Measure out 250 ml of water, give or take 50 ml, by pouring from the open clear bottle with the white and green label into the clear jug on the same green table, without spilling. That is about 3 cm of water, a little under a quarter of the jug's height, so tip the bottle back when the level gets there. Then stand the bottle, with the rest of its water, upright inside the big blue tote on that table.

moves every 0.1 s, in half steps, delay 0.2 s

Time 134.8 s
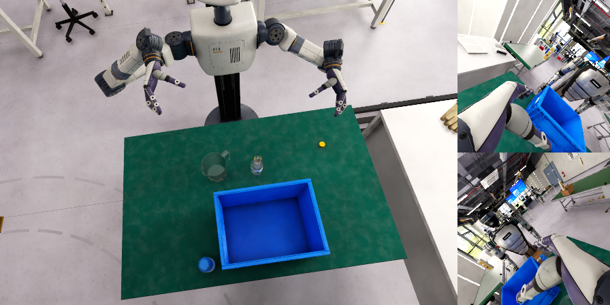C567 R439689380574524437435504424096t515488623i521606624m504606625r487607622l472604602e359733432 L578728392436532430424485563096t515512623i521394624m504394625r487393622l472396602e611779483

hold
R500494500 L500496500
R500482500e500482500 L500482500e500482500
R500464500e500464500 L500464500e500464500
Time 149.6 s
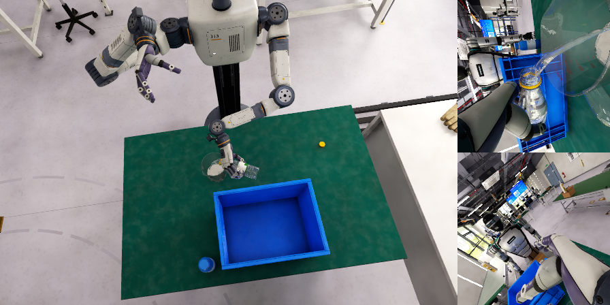C567 R439670380574524438435504424096t515488623i521606624m504606625r487607622l472604602e359714432 L496794352576558471536500593047t517486625i521425626m503422626r487426621l472431609e543759423

L498494500499500494500
L498496500499500494500
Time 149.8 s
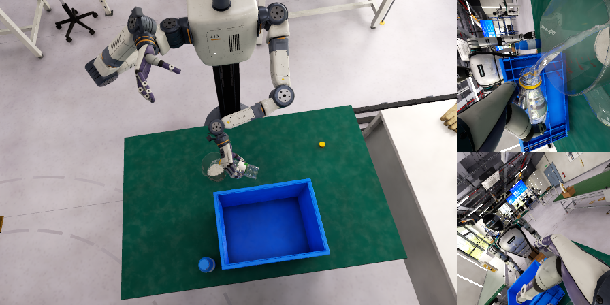C567 R439670380574524438435504424096t515488623i521606624m504606625r487607622l472604602e359714432 L496793352577556470536500593047t517486625i521425626m503422626r487426621l472431609e543759423

L498496500498500492500
L500496500498500492500
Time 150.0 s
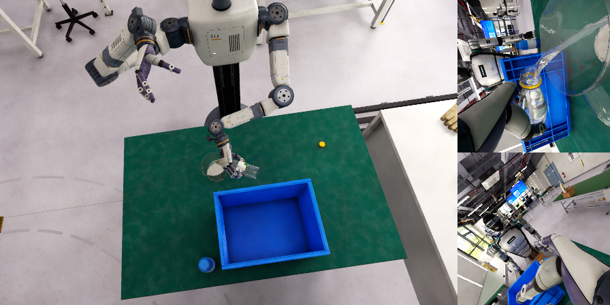C567 R439670380574524438435504424096t515488623i521606624m504606625r487607622l472604602e359714432 L496793352578554470536500593047t517486625i521425626m503422626r487426621l472431609e542758423

L500494502499500494500
L499494502497500495500
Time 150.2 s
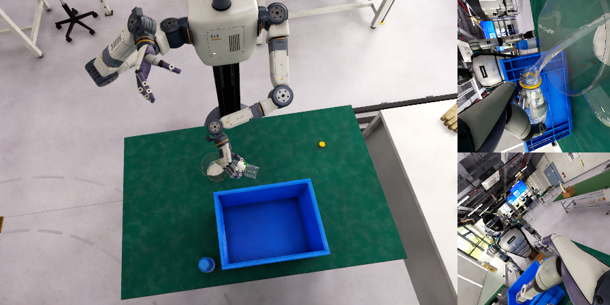C567 R439670380574524437435504424096t515488623i521606624m504606625r487607622l472604602e359714432 L496792352580552469536500593047t517486625i521425626m503422626r487426621l472431609e541758423

L498494500497500495500
L498494500498500492500
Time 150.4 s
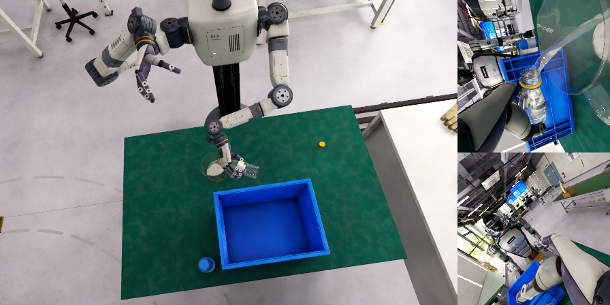C567 R439670380574524438435504424096t515488623i521606624m504606625r487607622l472604602e359714432 L496792352581550469536500593047t517486625i521425626m503422625r487426621l472431609e541758422

L498494500499500494500
L499494502499500494500
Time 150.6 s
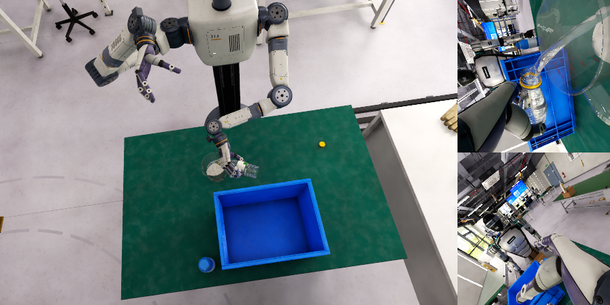C567 R439670380574524437435504424096t515488623i521606624m504606625r487607622l472604602e359714432 L496791352582547468536499593047t517486625i521425626m503422625r487426621l472431609e541758422

L499494502499500494500
hold
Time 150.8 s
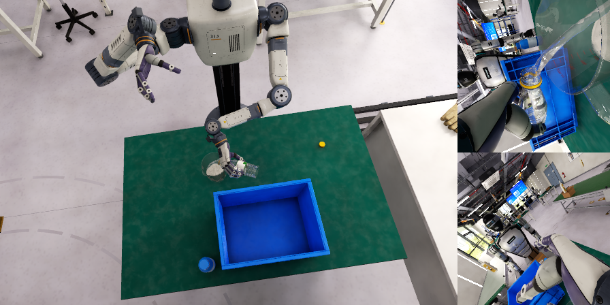C567 R439670380574524437435504424096t515488623i521606624m504606625r487607622l472604602e359714432 L496791352583546468536500593047t517486625i521425626m503422625r487426621l472431609e540757422

hold
hold
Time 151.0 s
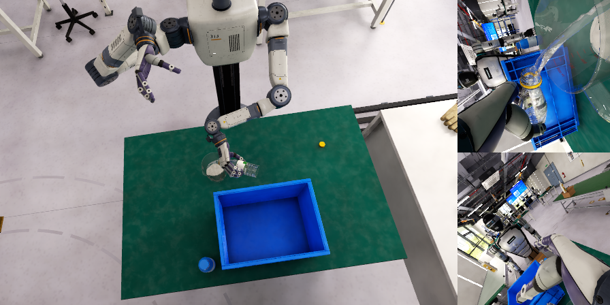C567 R439670380574524438435504424096t515488623i521606624m504606625r487607622l472604602e359714432 L495790352583545468536499593047t517486625i521425626m503422625r487426621l472431609e540757422

hold
hold
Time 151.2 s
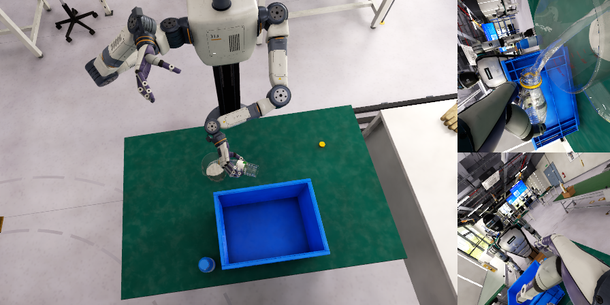C567 R439670380574524438435504424096t515488623i521606624m504606625r487607622l472604602e359714432 L495790352584545468536499593047t517486625i521425626m503422625r487426621l472431609e540757422

hold
hold
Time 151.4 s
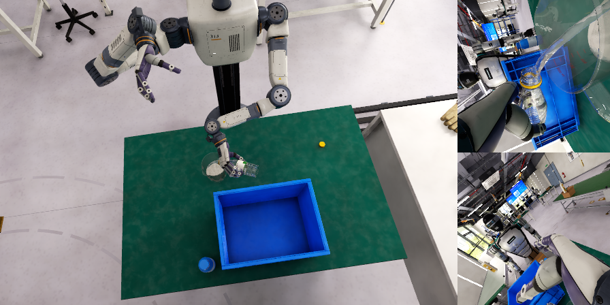C567 R439670380574524438435504424096t515488623i521606624m504606625r487607622l472604602e359714432 L495790352584545468536499593047t517486625i521425626m503422625r487426621l472431609e540757422

hold
hold
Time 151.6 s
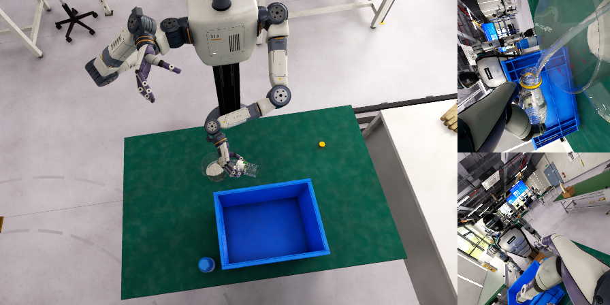C567 R439670380574524438435504424096t515488623i521606624m504606625r487607622l472604602e359714432 L495790352583545468536499593047t517486625i521425626m503422625r487426621l472431609e540757422

hold
L501506498502500510500
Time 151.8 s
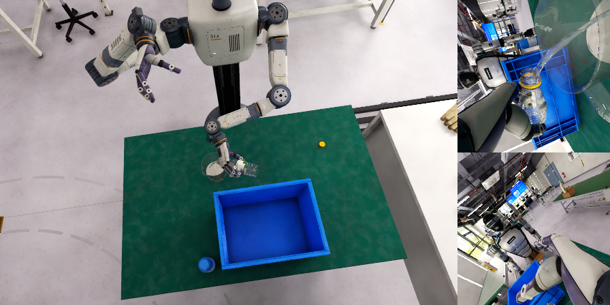C567 R439670380574524438435504424096t515488623i521606624m504606625r487607622l472604602e359714432 L495790352583545468536499593047t517486625i521425626m503422625r487426621l472431609e540757422

L503514497505500519500
L505520497509498529500
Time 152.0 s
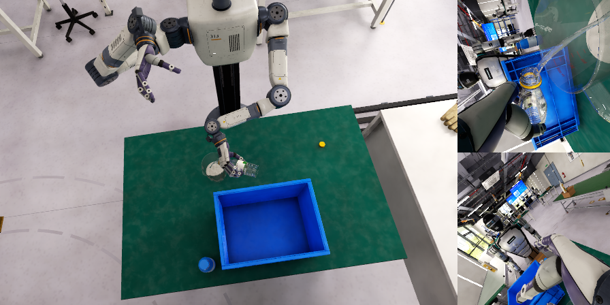C567 R439670380574524438435504424096t515488623i521606624m504606625r487607622l472604602e359714432 L495790352583546468536499593047t517486625i521425626m503422625r487426621l472431609e540757422

L504520499512500534500
L504518499513500536500
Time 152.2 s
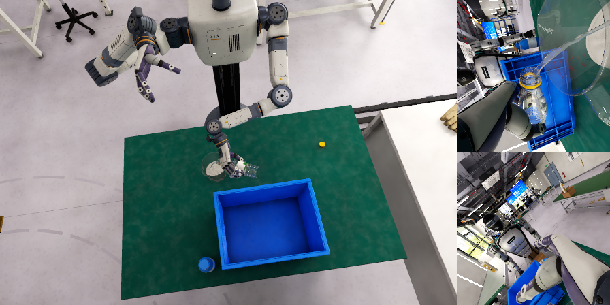C567 R439670380574524438435504424096t515488623i521606624m504606625r487607622l472604602e359714432 L496793352577557471536500593047t517486625i521425626m503422625r487426621l472431609e542759423

L500518500511500539500
L498514500511500539500e531510509
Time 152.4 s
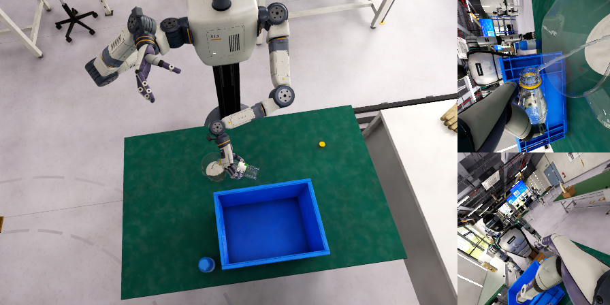C567 R439670380574524438435504424096t515488623i521606624m504606625r487607622l472604602e359714432 L496795352571565472536500593047t517486625i521425626m503422625r487426621l472431609e545761424

L496510501511500539500
L494504501513500538500
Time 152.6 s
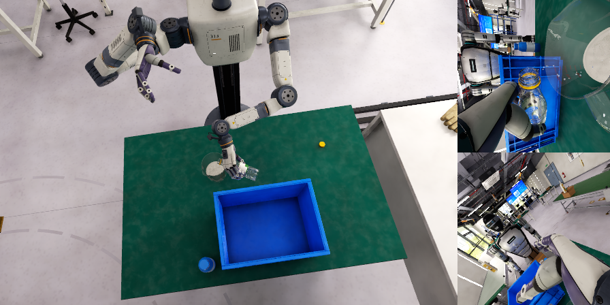C567 R439670380574524438435504424096t515488623i521606624m504606625r487607622l472604602e359714432 L495798352559577476536502593047t517486625i521425626m503422625r487426621l472431609e548762425

L493500504513500538500
L489492505511500539500
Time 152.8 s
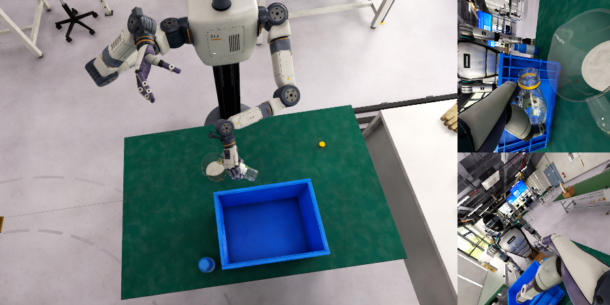C567 R439670380574524438435504424096t515488623i521606624m504606625r487607622l472604602e359714432 L494798352551583479536502593047t517486625i521425626m503422625r487426621l472431609e551763426

L491492504511500539500
L502492501511498539500
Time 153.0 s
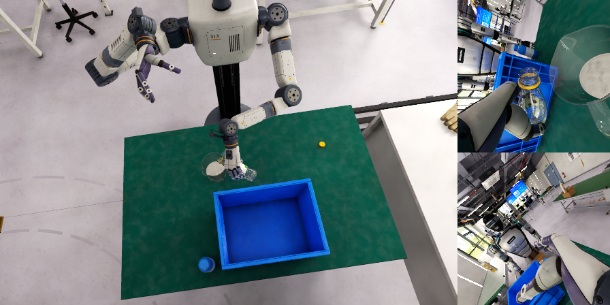C567 R439670380574524438435504424096t515488623i521606624m504606625r487607622l472604602e359714432 L492798353537591483535503594047t517486625i521425626m503422625r487426621l472431609e553764427

L520496499509498537500
L535500502507496537500
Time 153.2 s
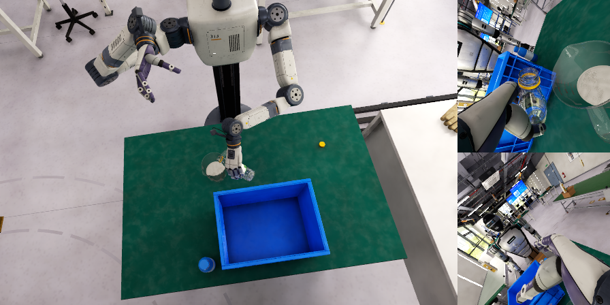C567 R439670380574524438435504424096t515488623i521606624m504606625r487607622l472604602e359714432 L492797353525596487534504594047t517486625i521425626m503422625r487426621l472431609e555766429

L545502506505492538500
L548506513505488538500
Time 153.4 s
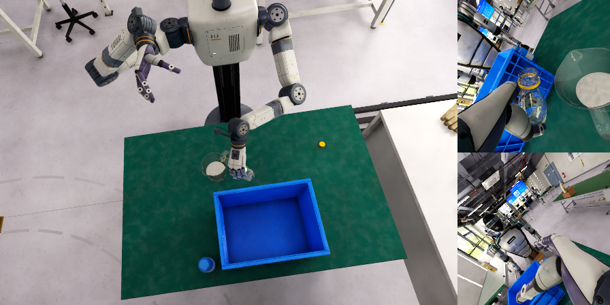C567 R439670380574524438435504424096t515488623i521606624m504606625r487607622l472604602e359714432 L495798353513599489532506594047t517486625i521425626m503422625r487426621l472431609e560768431

L551508517503486538500
L552510521500484537500e560526556
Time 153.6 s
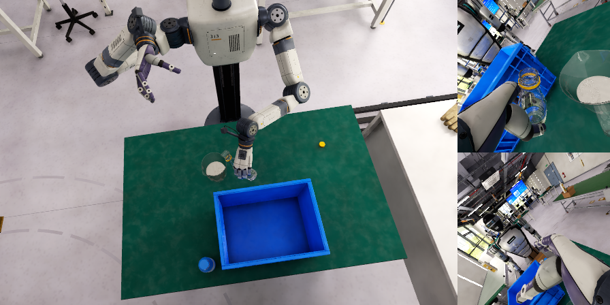C567 R439670380574524438435504424096t515488623i521606624m504606625r487607622l472604602e359714432 L499798354503600491528508596047t517486625i521425626m503422625r487426621l472431609e565770436

L557512524500482535500
L560514527501480533500
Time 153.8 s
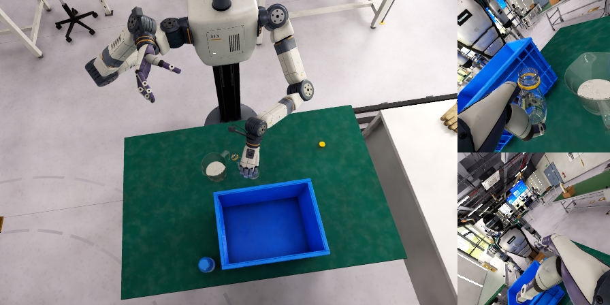C567 R439670380574524438435504424096t515488623i521606624m504606625r487607622l472604602e359714432 L503799356491599491522511597047t517486625i521425626m503422625r487426621l472431609e571773441

L563516531501478533500
L563518535503476530500
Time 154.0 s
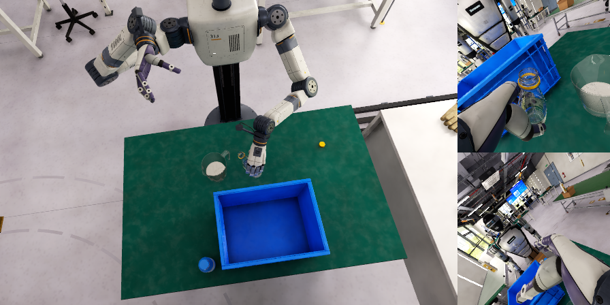C567 R439670380574524438435504424096t515488623i521606624m504606625r487607622l472604602e359714432 L510801359478597490512513598047t517486625i521425626m503422625r487426621l472431609e577776447

L564520536503476530500
L567524540503476530500
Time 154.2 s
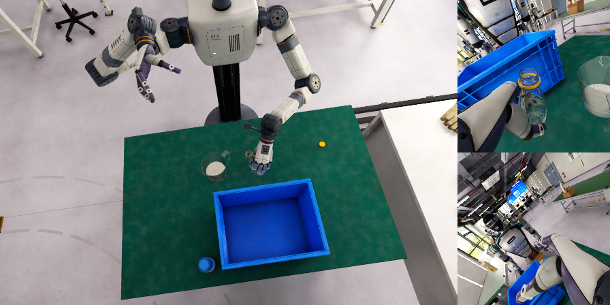C567 R439670380574524438435504424096t515488623i521606624m504606625r487607622l472604602e359714432 L515802362471595489505513599047t517486625i521425626m503422625r487426621l472431609e581778455

L572528543505474530500
L576536546506474527500
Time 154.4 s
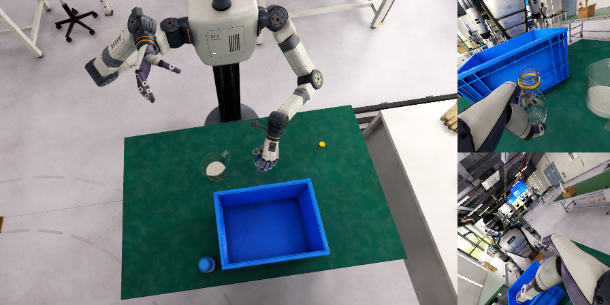C567 R439670380574524438435504424096t515488623i521606624m504606625r487607622l472604602e359714432 L522805366460591487493511599047t517486625i521425626m503422625r487426621l472431609e586780463

L577542548506476525500
L568548546504482516500
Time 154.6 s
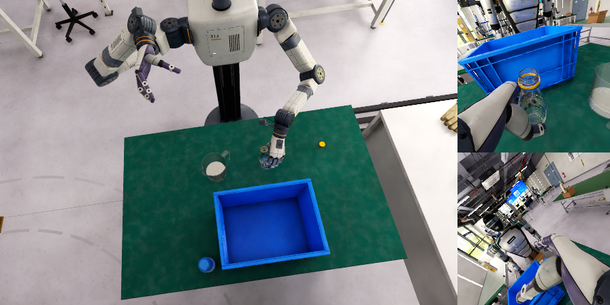C567 R439670380574524438435504424096t515488623i521606624m504606625r487607622l472604602e359714432 L528807370454588485485509599047t517486625i521425626m503422625r487426621l472431609e590782471

L556550538502490508500
L536544524
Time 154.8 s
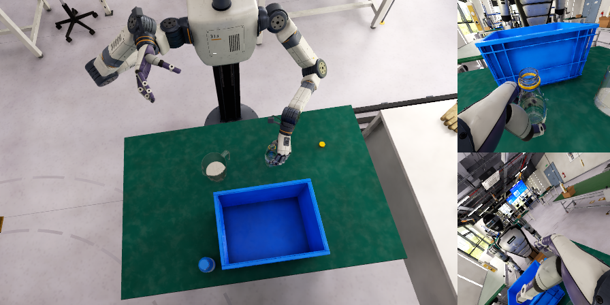C567 R439670380574524438435504424096t515488623i521606624m504606625r487607622l472604602e359714432 L536813375449584483477506597047t517486625i521425626m503422625r487426621l472431609e593782480

L519534512
L505520503502500500500
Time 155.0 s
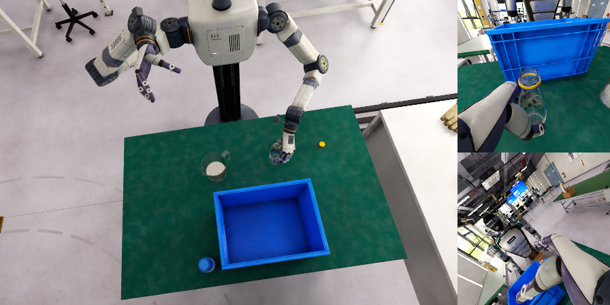C567 R439670381574524438435504424096t515488623i521606624m504606625r487607622l472604602e359714432 L540817377449584483477506597047t517486625i521425626m503422625r487426621l472431609e595781484

hold
hold
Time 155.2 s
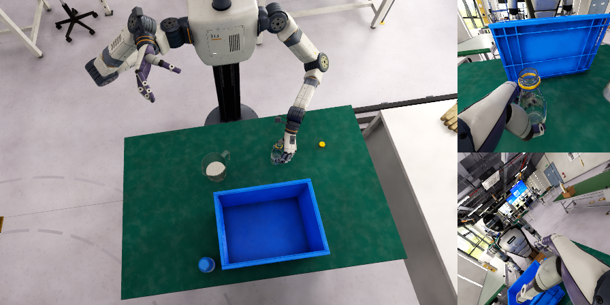C567 R439670380574524438435504424096t515488623i521606624m504606625r487607622l472604602e359714432 L540819378449584483477506597047t517486624i521425626m503422625r487426621l472431609e595781485

hold
hold
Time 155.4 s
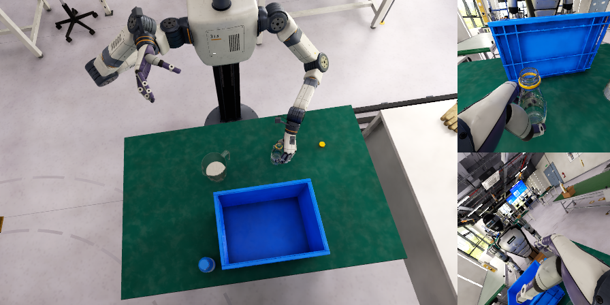C567 R439670380574524437435504424096t515488623i521606624m504606625r487607622l472604602e359714432 L540819378449584483477505597047t517485624i521425626m503422625r487426621l472431609e595781485

hold
hold
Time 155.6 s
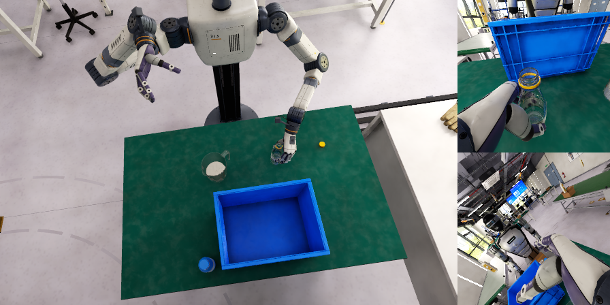C567 R439670380574524437435504424096t515488623i521606624m504606625r487607622l472604602e359714432 L540819378449584483477505597047t517485624i521425626m503422625r487426621l472431609e595781485

Lt501474495i500515497m501509498r501503500
Lt500491499i500505499m500503499r500501500
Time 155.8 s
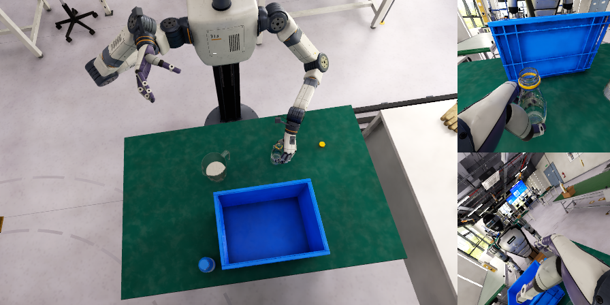C567 R439670380574524437435504424096t515488623i521606624m504606625r487607622l472604602e359714432 L540819378449584483477505597047t517485624i521425626m503422625r487426621l472431609e595781485

Lt500501500i500499500m500499500r500499500l500499500
Lt500503500i499497500m500497500r500497500l500496500
